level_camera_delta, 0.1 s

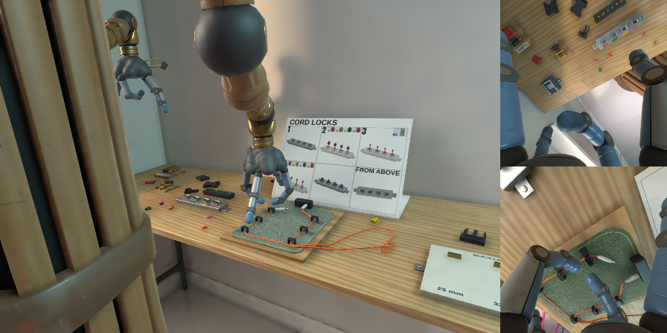R 25 371 886, 1 100 0, 92 0 -38, 19, tips 0 -19 163, 145 0 158, 0 20 163, -146 0 158. L -400 75 1119, 0 100 0, 93 0 -36, 195, tips 0 110 179, 144 0 159, 0 -110 179, 26 0 114. Base. Camera 419, -2 27 96, 100 8 0

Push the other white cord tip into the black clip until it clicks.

R502499501500483500501t500500500i500500500m500500500r500500500 L500500500500500500500t500500500i502500499r500500500 B500500500
